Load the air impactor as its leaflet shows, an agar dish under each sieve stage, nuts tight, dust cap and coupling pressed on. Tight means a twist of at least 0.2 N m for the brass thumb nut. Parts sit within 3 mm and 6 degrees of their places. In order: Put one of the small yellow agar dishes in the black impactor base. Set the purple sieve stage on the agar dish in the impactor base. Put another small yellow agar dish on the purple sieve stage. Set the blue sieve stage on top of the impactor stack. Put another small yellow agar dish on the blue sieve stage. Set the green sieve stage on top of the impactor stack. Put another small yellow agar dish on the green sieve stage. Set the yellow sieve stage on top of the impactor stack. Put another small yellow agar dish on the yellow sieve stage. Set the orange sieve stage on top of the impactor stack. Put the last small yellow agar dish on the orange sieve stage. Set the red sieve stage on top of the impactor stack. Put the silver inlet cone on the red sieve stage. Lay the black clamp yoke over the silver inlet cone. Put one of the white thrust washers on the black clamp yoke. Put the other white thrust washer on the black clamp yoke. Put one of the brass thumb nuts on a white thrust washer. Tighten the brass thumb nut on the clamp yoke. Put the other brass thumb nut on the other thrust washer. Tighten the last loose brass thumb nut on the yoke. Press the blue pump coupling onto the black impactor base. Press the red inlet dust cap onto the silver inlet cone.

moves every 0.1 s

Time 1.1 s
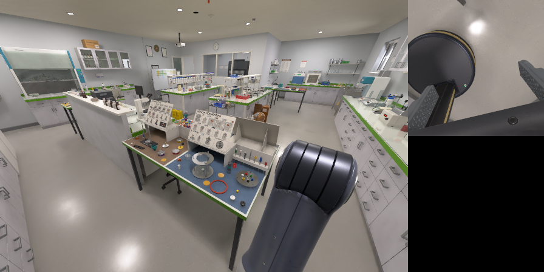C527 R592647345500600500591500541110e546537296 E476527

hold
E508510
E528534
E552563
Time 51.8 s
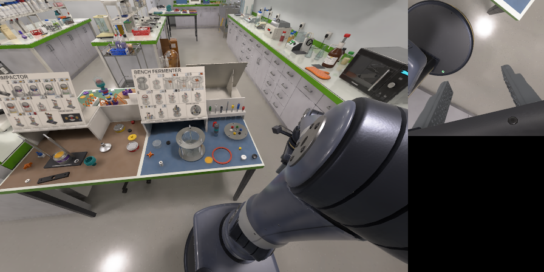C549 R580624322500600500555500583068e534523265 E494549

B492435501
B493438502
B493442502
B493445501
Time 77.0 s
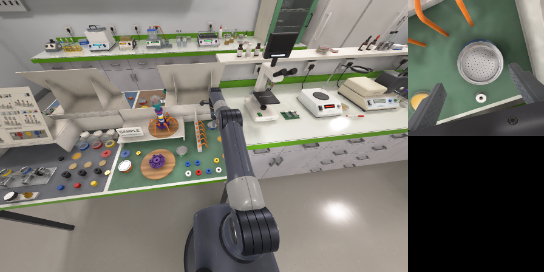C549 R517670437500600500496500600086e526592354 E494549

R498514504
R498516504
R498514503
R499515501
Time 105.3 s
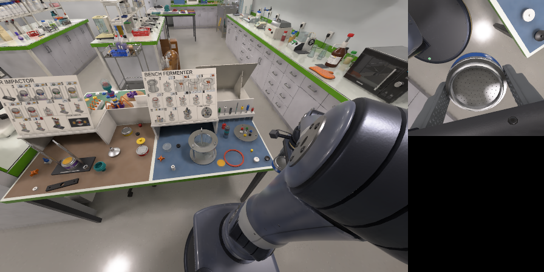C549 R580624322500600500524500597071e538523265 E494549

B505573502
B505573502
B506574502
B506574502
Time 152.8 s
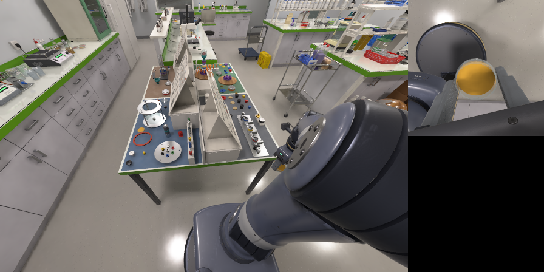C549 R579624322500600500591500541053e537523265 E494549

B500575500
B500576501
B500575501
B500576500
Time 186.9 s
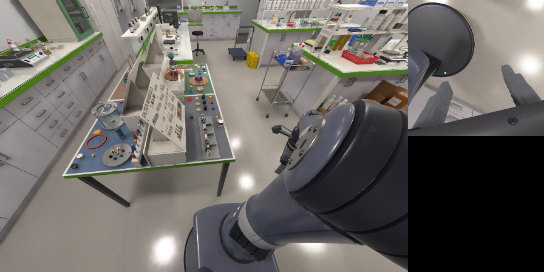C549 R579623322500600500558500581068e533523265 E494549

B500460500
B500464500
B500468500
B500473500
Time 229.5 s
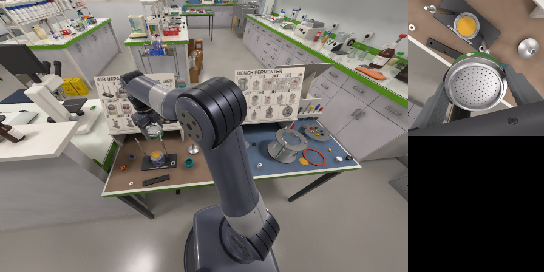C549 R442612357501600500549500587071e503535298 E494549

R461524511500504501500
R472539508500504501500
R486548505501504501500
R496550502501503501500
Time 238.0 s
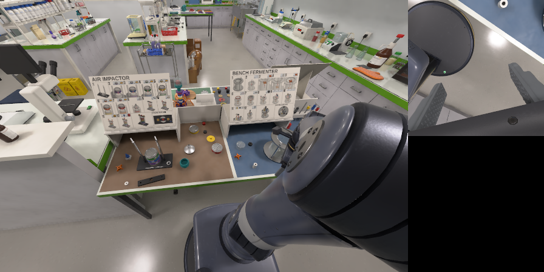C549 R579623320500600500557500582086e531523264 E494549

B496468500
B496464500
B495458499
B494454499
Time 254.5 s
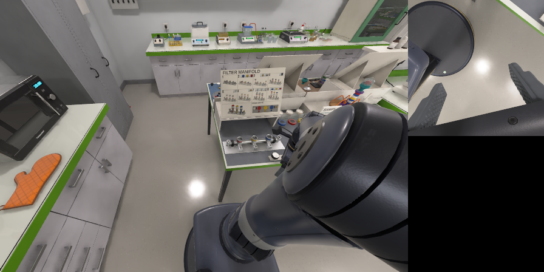C549 R579624320500600500557500582086e533523264 E494549

B500498500
B500495500
B501490500
B501485500
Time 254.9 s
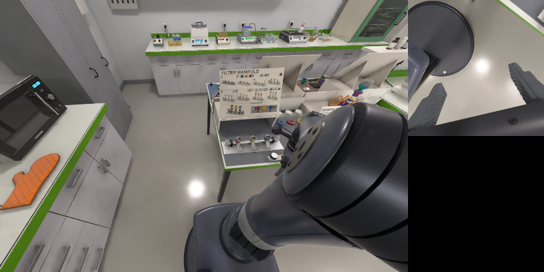C549 R579623320500600500557500582086e532523264 E494549

B501480500
B502476500
B502471500
B502466500
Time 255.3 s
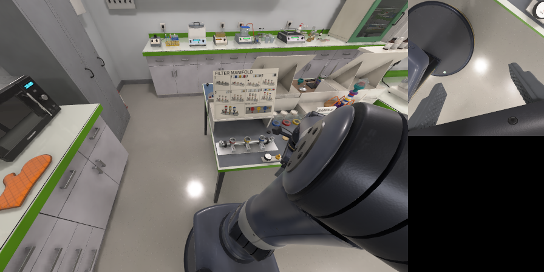C549 R579624320500600500557500582086e531523264 E494549

B502463500
B503459500
B503455500
B503451500
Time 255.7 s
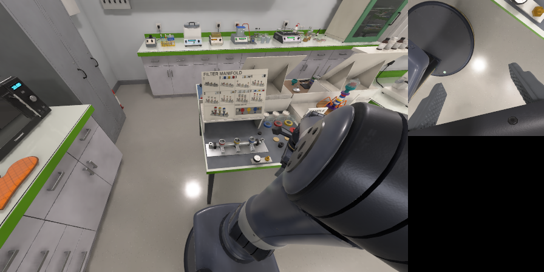C549 R579624320500600500557500582086e530523263 E494549

B503446500
B504443500
B504440500
B504439499
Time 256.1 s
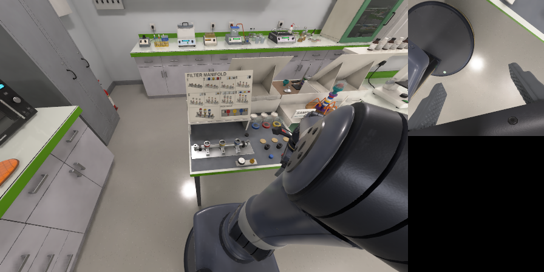C549 R579624320500600500557500582086e529523263 E494549

B504436499
B505432500
B505431500
B505429500
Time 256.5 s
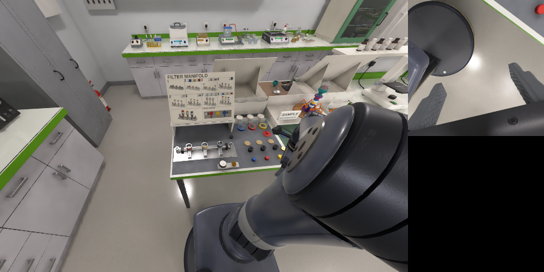C549 R579624320500600500557500582086e529523263 E494549

B504428500
B504427500
B505425500
B505424500
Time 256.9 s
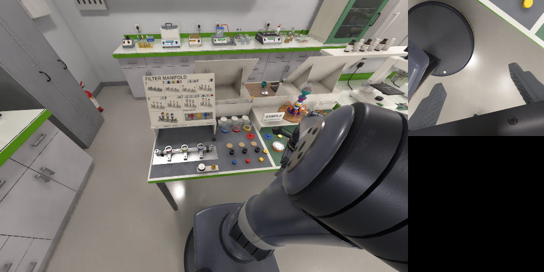C549 R579624320500600500557500582086e529523263 E494549

B505424500
B505426500
B505426500
B505426499
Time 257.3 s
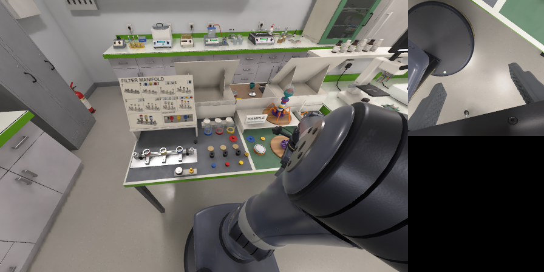C549 R579624320500600500557500582086e529523263 E494549

B505427499
B504429500
B504430500
B504433500
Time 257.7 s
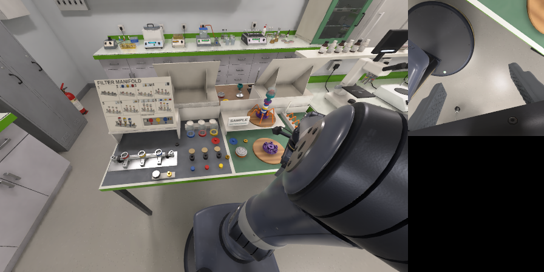C549 R579624320500600500557500582086e532523264 E494549

B505435500
B505436500
B504440500
B503443500
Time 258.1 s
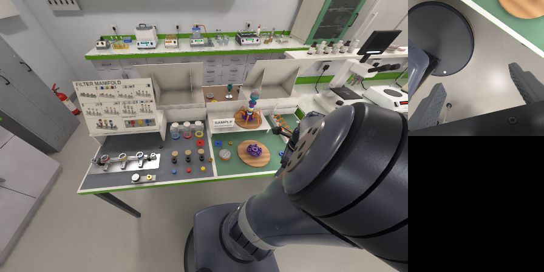C549 R579624320500600500557500582086e532523264 E494549

B503446500
B503449500
B503453500
B503457500
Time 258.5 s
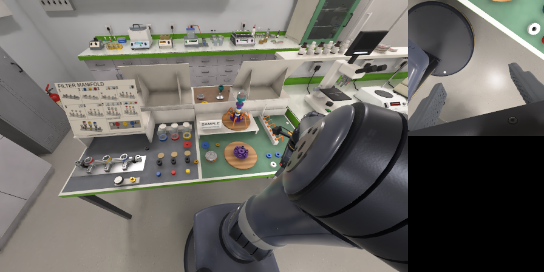C549 R579624320500600500557500582086e532523264 E494549

B503462500
B502466500
B502470499
B502475499
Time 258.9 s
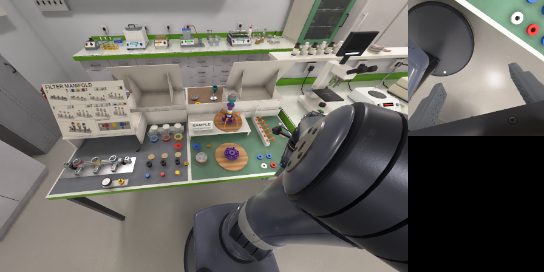C549 R579624320500600500557500582086e531523264 E494549

B502479500
B501484500
B500489500
B500494500
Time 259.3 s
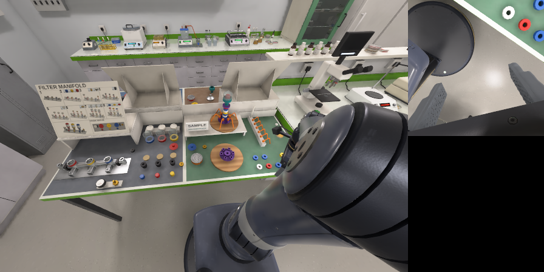C549 R579624320500600500557500582086e532523264 E494549

hold
hold
hold
hold
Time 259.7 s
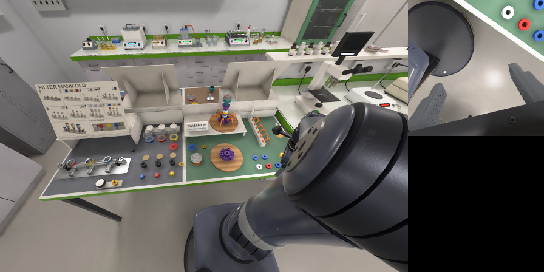C549 R579624320500600500557500582086e533523264 E494549

R509505508
R518510517
R527515526
R533518531
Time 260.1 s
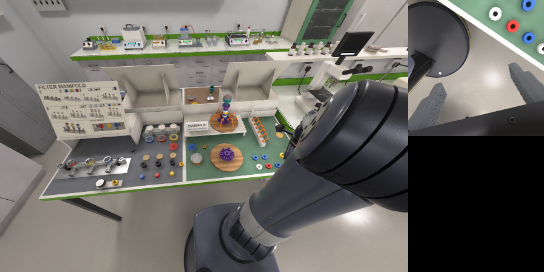C549 R588628329500600500557500582086e540523273 E494549

R535520533
R536521534500500500482
R536520533
R537520533
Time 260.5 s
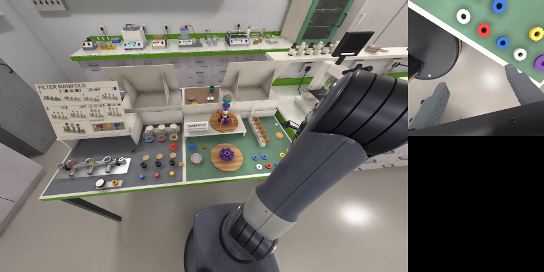C549 R603638343499600499557501582072e556529291 E494549

R536520533501500499500
R536520533
R535519533
R534518533
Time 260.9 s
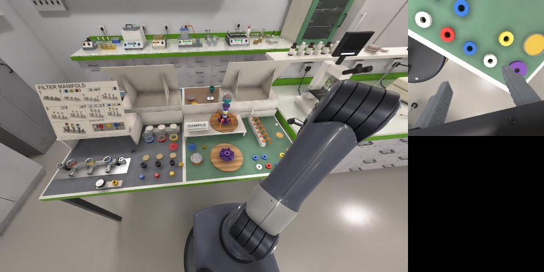C549 R619646358500600500557501582068e570539305 E494549

R534520533
R534521533
R535522533
R534523532
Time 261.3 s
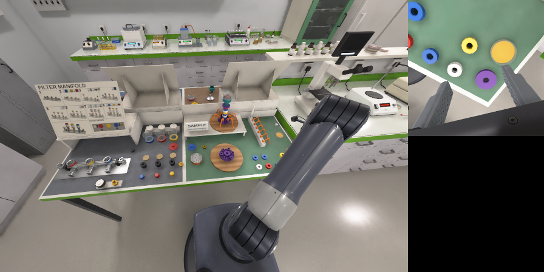C549 R634656372500600500557501582068e582554317 E494549

R529529527
R523533521
R513528512
R506521505
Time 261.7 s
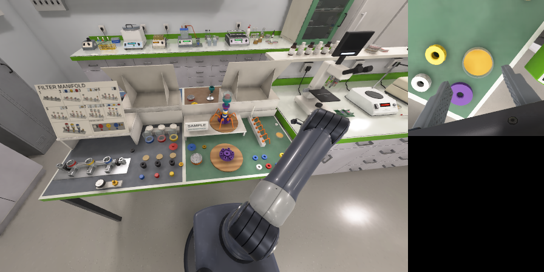C549 R642669380500600499557501582068e590571325 E494549

R501510501
hold
hold
hold
hold
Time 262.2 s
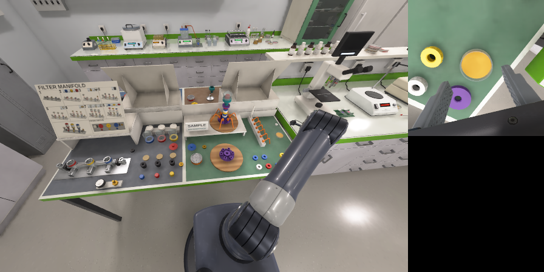C549 R643671380500600500557500582068e591573325 E494549

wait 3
R499498498
hold
R500499499
hold
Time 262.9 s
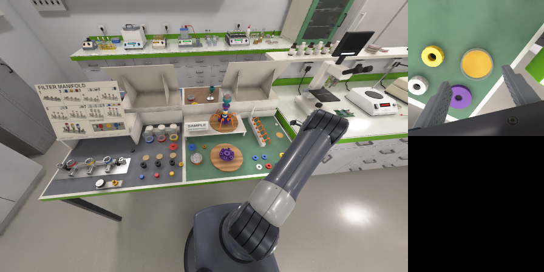C549 R643670380500600500557500582068e591573325 E494549

R499505499
R499514499
R500521500
R500520500
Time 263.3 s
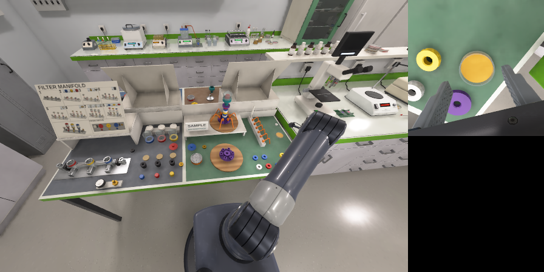C549 R643676380500600500557500582068e592576326 E494549

R499518499
R499515499
R499511499
R500504499
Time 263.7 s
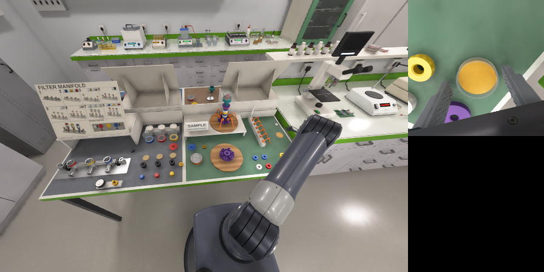C549 R642683380500600500557500582068e593580328 E494549

R500500499
hold
R499499500500500500481
hold
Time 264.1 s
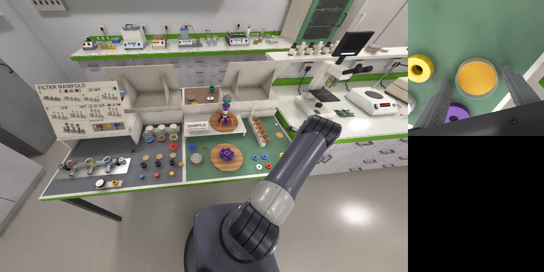C549 R643683380500600500557500582063e593580328 E494549

hold
hold
hold
hold
R500497499
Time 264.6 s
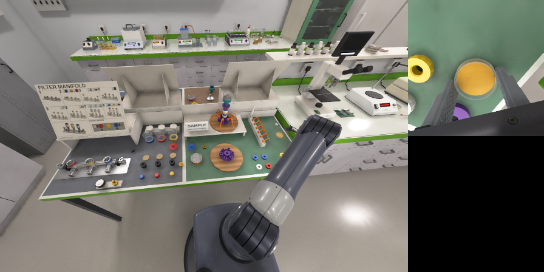C549 R643683380500600500557500582053e593580328 E494549

R500487498
R500476498
R500473499
R500477499
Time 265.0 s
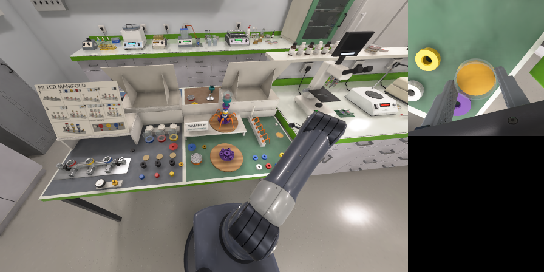C549 R643674379500600500557500582053e592575326 E494549

R500486499
hold
hold
hold
R499486499
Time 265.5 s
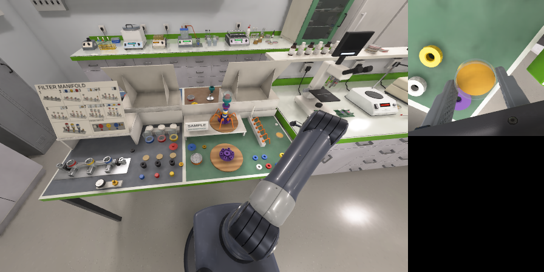C549 R643672379500600500557500582053e591573325 E494549

R496472496
R487462489
R477461481
R470464474
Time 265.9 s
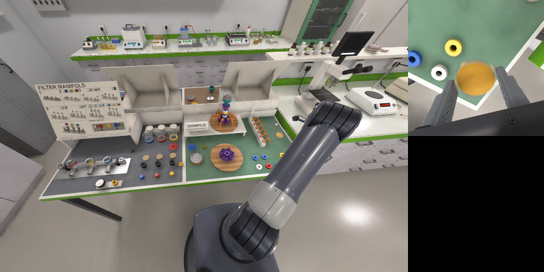C549 R636656374501600500557499582053e586561320 E494549

R467471469
R465476468
R463479467
R462480466
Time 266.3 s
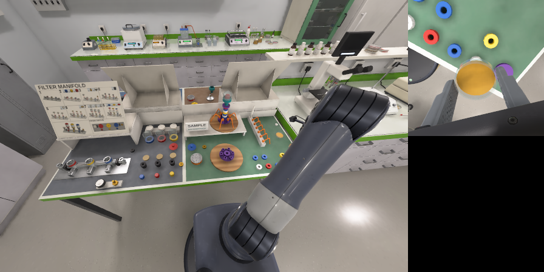C549 R621646360501600500557499582053e574543309 E494549

R463481466
R463480465
R464479465
R465478466
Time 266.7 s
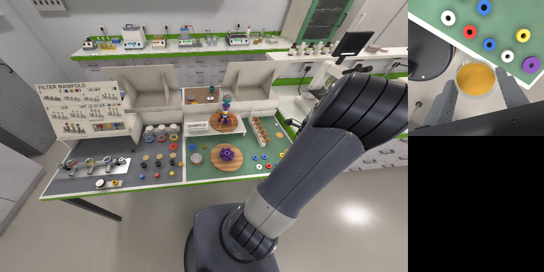C549 R605637345501600500557499582053e561531295 E494549

R465478465
R466480466
R466482467
R466483467
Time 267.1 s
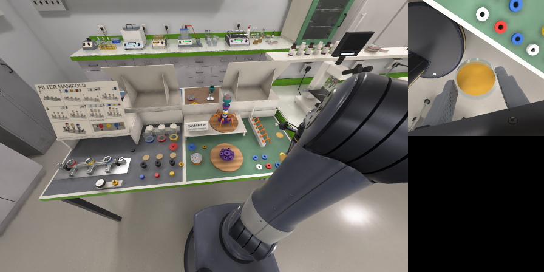C549 R591629331501600500557499582053e546524279 E494549

R467484469
R474486475
R483490483
R492495492
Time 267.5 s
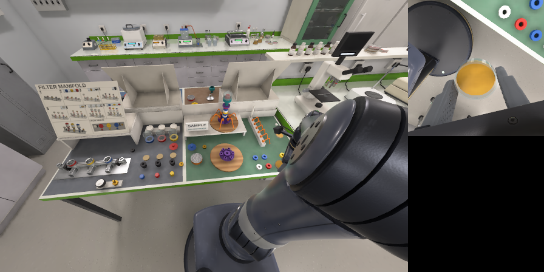C549 R581624321500600500557499582053e534523266 E494549

hold
hold
hold
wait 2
R501500501
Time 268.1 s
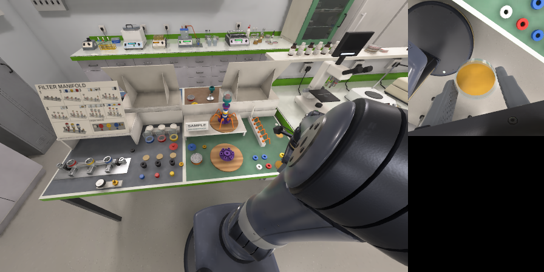C549 R580624321500600500557500582053e534523265 E494549

hold
hold
hold
B500501500
B500504500
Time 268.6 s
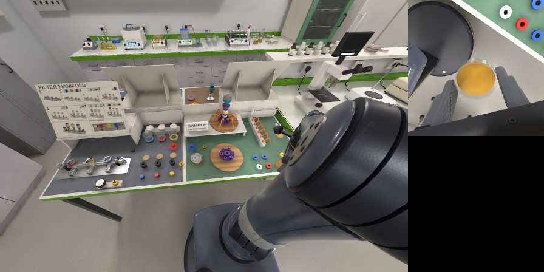C549 R581624321500600500557500582053e534523265 E494549

B499509500
B498514500
B498519500
B498524499
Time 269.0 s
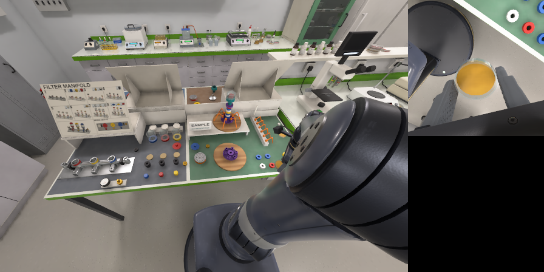C549 R581624321500600500557500582053e535523266 E494549

B497528499
B497533500
B496537500
B496542499
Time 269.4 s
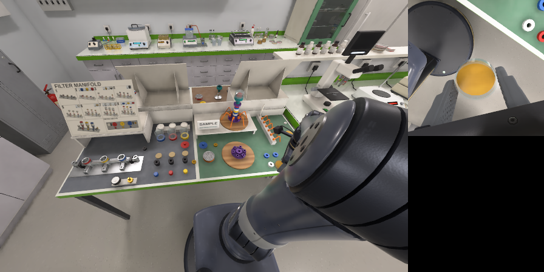C549 R581624321500600500557500582053e536523266 E494549

B496545499
B495549500
B495553500
B495556499
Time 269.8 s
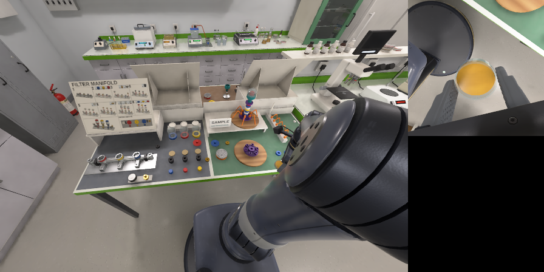C549 R581624321500600500557500582053e537523266 E494549

B494559499
B494562499
B494565499
B493567499
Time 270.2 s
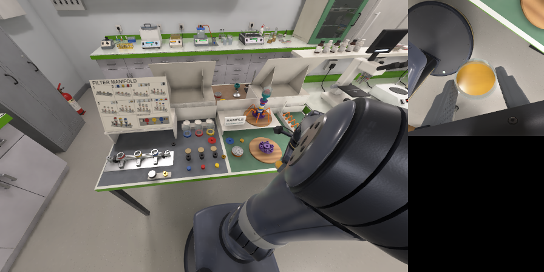C549 R581624321500600500557500582053e537523266 E494549

B493569499
B493570499
B493571499
B493574499
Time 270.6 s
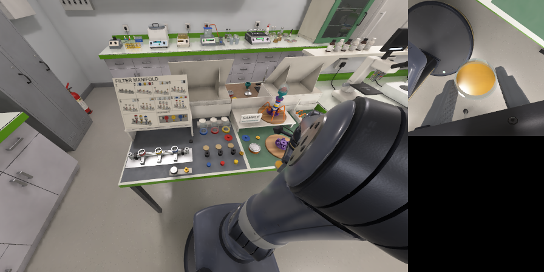C549 R581624321500600500557500582053e538523266 E494549

B493574499
B493574499
B492575499
B492574499
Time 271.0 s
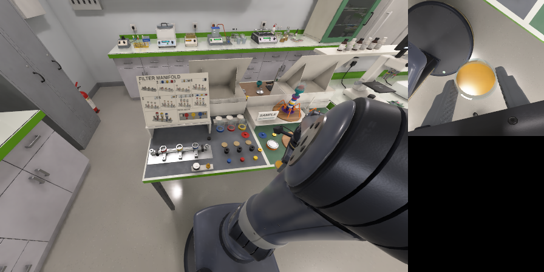C549 R581624321500600500557500582053e538523266 E494549

B493574499
B493574499
B493573499
B493571499
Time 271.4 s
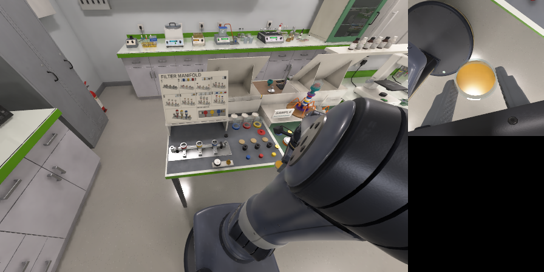C549 R581624321500600500557500582053e538523266 E494549

B493569499
B494566499
B494564499
B494562500
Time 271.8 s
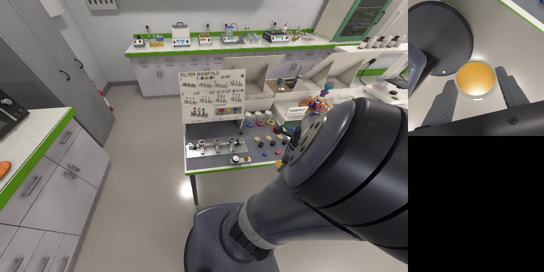C549 R581624321500600500557500582053e534523265 E494549

B494558500
B494556499
B495552499
B495549499
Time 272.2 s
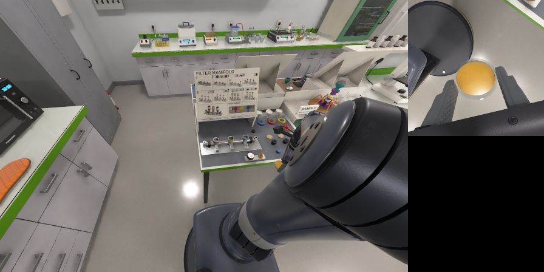C549 R581624321500600500557500582053e536523266 E494549

B496545499
B496540500
B497536500
B497532500
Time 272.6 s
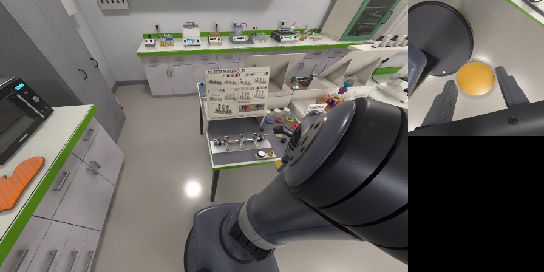C549 R581624321500600500557500582053e536523266 E494549

B497528499
B498523499
B498518500
B499513500
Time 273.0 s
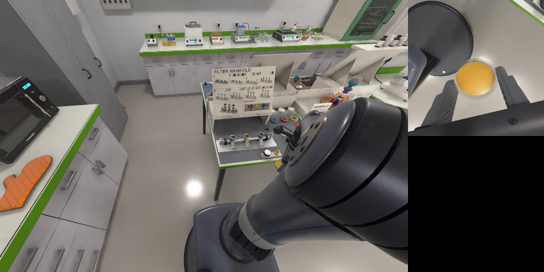C549 R581624321500600500557500582053e535523265 E494549

B499508500
hold
B500503497
B500507491
